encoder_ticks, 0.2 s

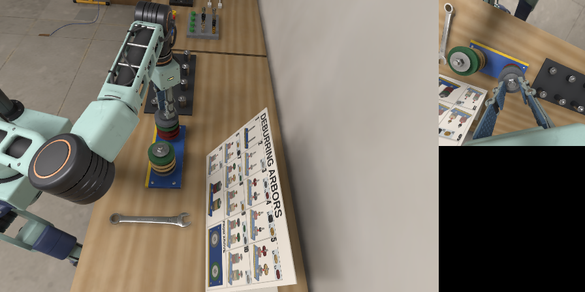R joints 19 74 105 110 -70 97 -137, 369 266 169, -1 1 -100, -78 62 1, 33. Torso joints 330. Base. Camera 600 -221 758, -6 56 -83, 97 23 9
2267,2894,3240,3305,1254,3157,492,33,330,0,0,2048

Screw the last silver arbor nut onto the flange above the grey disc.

2256,2922,3260,3306,1233,3189,261,33,330,0,0,2048
